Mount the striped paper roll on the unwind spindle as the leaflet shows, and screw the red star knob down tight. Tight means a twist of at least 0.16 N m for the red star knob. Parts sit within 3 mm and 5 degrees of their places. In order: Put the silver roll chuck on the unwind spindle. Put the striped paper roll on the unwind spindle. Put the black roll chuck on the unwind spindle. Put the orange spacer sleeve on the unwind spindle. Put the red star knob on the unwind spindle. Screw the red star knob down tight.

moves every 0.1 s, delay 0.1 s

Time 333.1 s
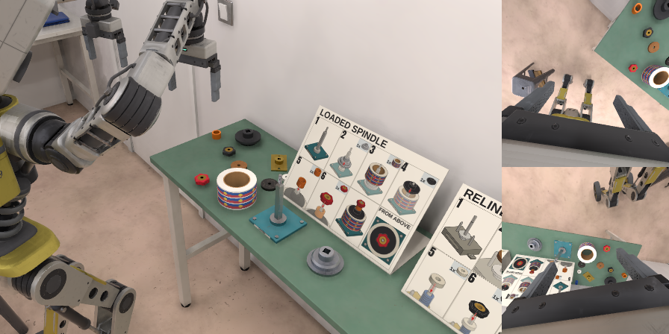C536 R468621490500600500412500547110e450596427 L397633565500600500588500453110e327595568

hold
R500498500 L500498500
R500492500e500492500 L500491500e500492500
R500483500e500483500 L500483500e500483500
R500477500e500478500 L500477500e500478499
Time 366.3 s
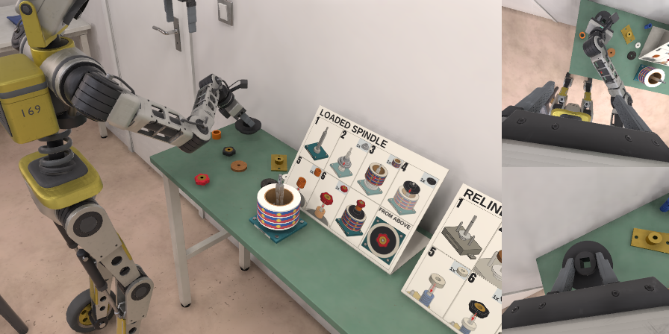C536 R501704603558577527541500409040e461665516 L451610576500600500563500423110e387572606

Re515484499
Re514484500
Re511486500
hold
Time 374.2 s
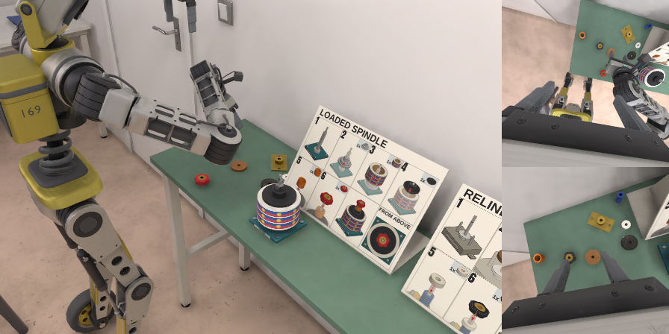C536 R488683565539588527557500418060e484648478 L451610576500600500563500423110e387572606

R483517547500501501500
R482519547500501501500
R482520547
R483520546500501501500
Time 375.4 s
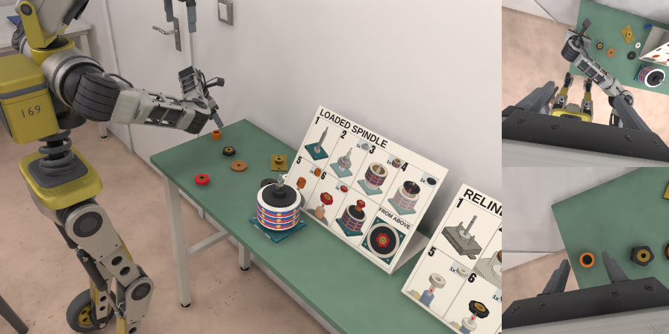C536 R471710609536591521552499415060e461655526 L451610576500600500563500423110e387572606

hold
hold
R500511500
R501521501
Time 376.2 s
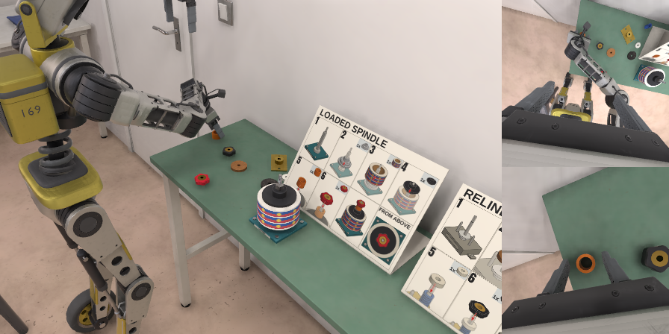C536 R471721609536590523553500415060e457659526 L451610576500600500563500423110e387572606

R500507500
R500502500
hold
R500500500500501500460
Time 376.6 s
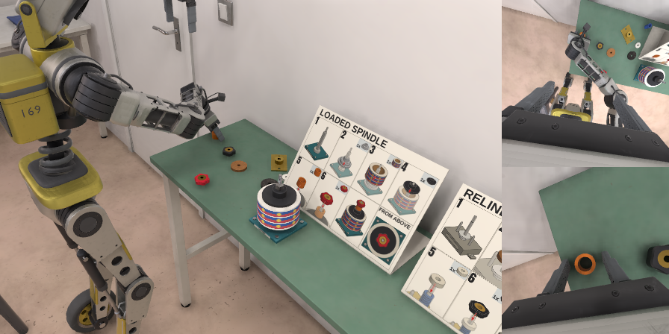C536 R471723609536590523553500415060e457660526 L451610576500600500563500423110e387572606

R500500500500500500460
R500500500500500500460
R500500500500500500490
R500498500500500501490
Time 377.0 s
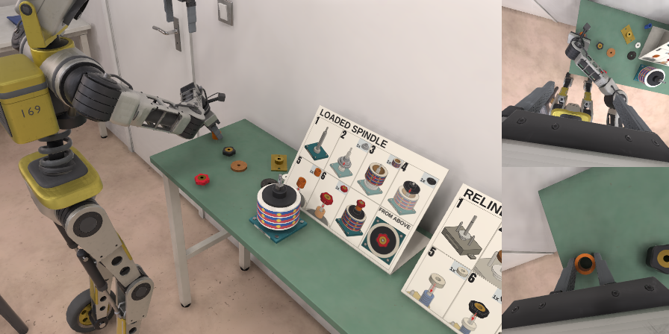C536 R471723609537590522553500415033e457660526 L451610576500600500563500423110e387572606

R500488500500500501490
R500477500
R500472500
R500473500
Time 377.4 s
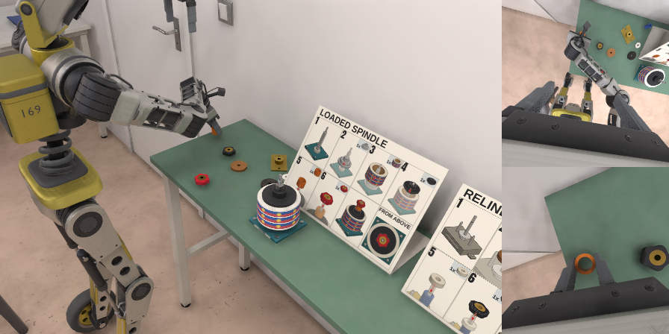C536 R471716609536591523553500415033e459658525 L451610576500600500563500423110e387572606

R500483500
hold
hold
R504490494500501499500
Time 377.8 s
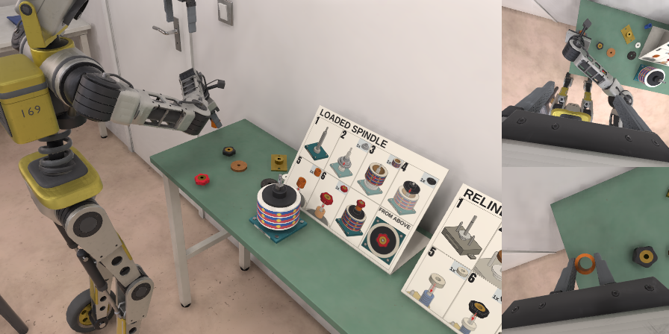C536 R471710609536591522553500415033e461656525 L451610576500600500563500423110e387572606

R508479485500503499500
R514473473500504500500
R517472464500505501500
R519473459499505501500
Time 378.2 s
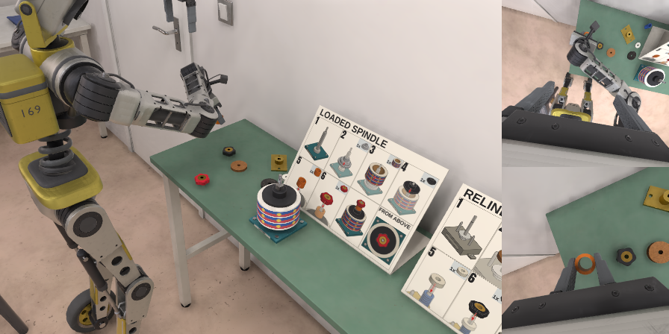C536 R476700598537590521548501412033e470654516 L451610576500600500563500423110e387572606

R520475457499504500500
R520479456499504500500
R520481455499504500500
R520482454499504500500
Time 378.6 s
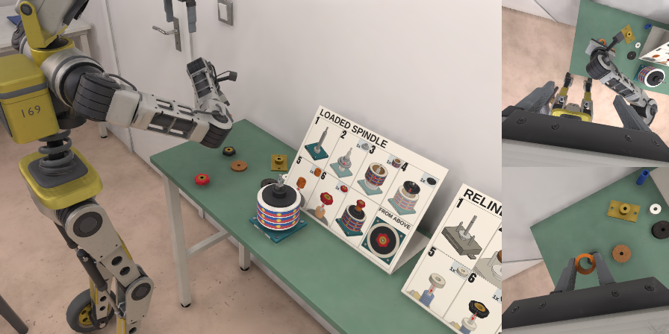C536 R485690579539590518543500410033e479652500 L451610576500600500563500423110e387572606

R519483454500504500500
R519484454500504501500
R519484453499504501500
R520485453499504500500
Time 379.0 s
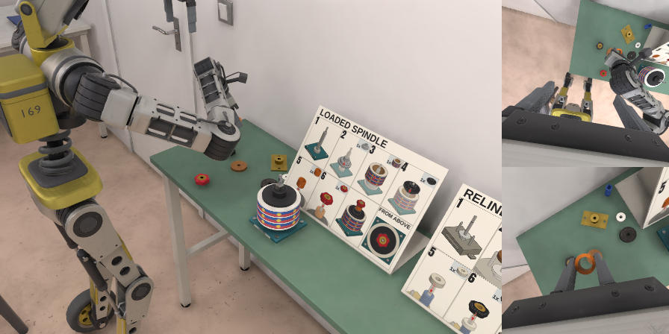C536 R494682559539590516537500407033e484648481 L451610576500600500563500423110e387572606

R520486453500504500500
R519488452500504500500
R519489452499504500500
R520490453499504500500
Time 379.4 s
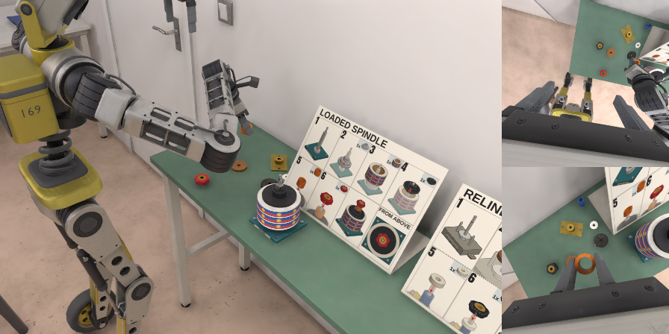C536 R502676538541590514532500405033e483642461 L451610576500600500563500423110e387572606

R520491454500503500500
R520491453500503500500
R520492451500504501500
R521493451500504501500
